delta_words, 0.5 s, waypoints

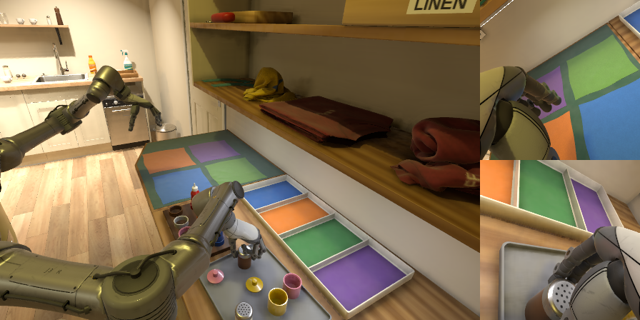R 31 647 604, 0 100 0, 100 0 -2, 39, tips 13 19 134, 26 73 136, 7 76 135, -11 44 71. L -398 396 1068, 0 100 0, -78 0 -63, 104, tips 9 10 133, 25 -112 135, 7 -113 135, -11 -113 131. Base. Camera 699, 1 46 89, 100 -2 0

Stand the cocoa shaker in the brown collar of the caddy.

R up 18 close 17t501518497i499494498m500492498r500500495 L away 1 tipaway 0
